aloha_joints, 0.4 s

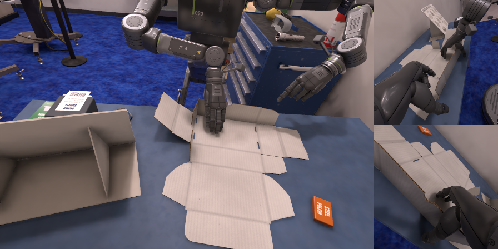R joints 72 4 -94 91 35 -73 75, 442 126 15, -2 0 -100, 94 34 -2, 96, tips 15 -8 123, 21 104 124, 4 114 122, -13 107 122, -28 104 102. L joints 14 98 -33 108 142 -42 -49, 359 362 122, -10 -34 -94, -79 60 -14, 54, tips 15 0 125, 15 -95 126, 6 -44 74, -10 -40 66, -21 -39 60. Torso joints 300. Base. Camera 1017 109 503, -72 -11 -69, -23 97 8
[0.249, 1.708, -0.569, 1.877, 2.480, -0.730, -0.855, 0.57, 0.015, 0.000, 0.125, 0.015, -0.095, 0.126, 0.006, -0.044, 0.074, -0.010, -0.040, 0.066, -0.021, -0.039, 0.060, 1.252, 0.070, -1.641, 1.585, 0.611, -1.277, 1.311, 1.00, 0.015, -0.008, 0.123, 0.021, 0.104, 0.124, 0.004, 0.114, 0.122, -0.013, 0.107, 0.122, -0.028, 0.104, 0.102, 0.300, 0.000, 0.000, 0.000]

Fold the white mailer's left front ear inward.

[0.274, 1.671, -0.814, 1.864, 2.601, -0.610, -1.107, 0.34, 0.015, -0.019, 0.125, 0.015, -0.076, 0.125, 0.006, -0.044, 0.072, -0.010, -0.040, 0.066, -0.021, -0.039, 0.059, 1.240, 0.062, -1.644, 1.550, 0.671, -1.279, 1.282, 0.88, 0.015, -0.008, 0.123, 0.022, 0.098, 0.126, 0.003, 0.079, 0.127, -0.013, 0.107, 0.122, -0.028, 0.103, 0.103, 0.299, 0.000, 0.000, 0.000]
